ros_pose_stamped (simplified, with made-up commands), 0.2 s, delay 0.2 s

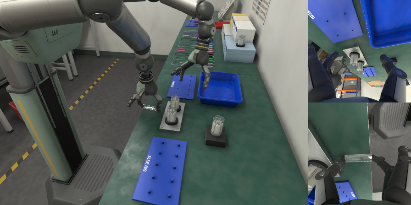R 444 50 17, 1 10 -99, -100 8 0, 60, tips 0 -44 145, 23 94 136, 0 34 146, -23 98 133. L 630 165 106, -15 -34 -93, 92 -39 0, 105, tips 0 62 145, 23 -102 129, 0 -61 147, -23 -102 129. Base. Camera 664 -664 568, -21 79 -58, 97 24 -3
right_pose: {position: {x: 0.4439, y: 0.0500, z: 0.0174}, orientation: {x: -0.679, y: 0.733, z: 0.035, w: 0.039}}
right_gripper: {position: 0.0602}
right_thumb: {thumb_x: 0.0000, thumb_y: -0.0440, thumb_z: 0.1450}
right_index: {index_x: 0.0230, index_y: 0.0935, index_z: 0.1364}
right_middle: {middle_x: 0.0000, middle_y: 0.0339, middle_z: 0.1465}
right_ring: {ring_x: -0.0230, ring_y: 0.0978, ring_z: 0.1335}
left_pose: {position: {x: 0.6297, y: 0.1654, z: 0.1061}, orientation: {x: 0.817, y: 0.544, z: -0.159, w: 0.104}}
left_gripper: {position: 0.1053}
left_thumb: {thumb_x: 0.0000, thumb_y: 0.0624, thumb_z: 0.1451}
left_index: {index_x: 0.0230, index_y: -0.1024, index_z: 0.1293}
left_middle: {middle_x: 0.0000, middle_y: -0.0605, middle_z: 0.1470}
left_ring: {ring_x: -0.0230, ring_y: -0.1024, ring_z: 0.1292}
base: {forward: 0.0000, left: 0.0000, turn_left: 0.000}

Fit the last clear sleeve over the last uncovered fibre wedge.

right_pose: {position: {x: 0.4442, y: 0.0492, z: 0.0295}, orientation: {x: -0.678, y: 0.733, z: 0.036, w: 0.038}}
right_gripper: {position: 0.0452}
right_thumb: {thumb_x: 0.0000, thumb_y: -0.0413, thumb_z: 0.1449}
right_index: {index_x: 0.0230, index_y: 0.0932, index_z: 0.1366}
right_middle: {middle_x: 0.0000, middle_y: 0.0305, middle_z: 0.1460}
right_ring: {ring_x: -0.0230, ring_y: 0.0976, ring_z: 0.1337}
left_pose: {position: {x: 0.6297, y: 0.1654, z: 0.1061}, orientation: {x: 0.817, y: 0.545, z: -0.159, w: 0.104}}
left_gripper: {position: 0.1060}
left_thumb: {thumb_x: 0.0000, thumb_y: 0.0628, thumb_z: 0.1450}
left_index: {index_x: 0.0230, index_y: -0.1023, index_z: 0.1294}
left_middle: {middle_x: 0.0000, middle_y: -0.0613, middle_z: 0.1469}
left_ring: {ring_x: -0.0230, ring_y: -0.1023, ring_z: 0.1293}
base: {forward: -0.0001, left: 0.0002, turn_left: 0.000}
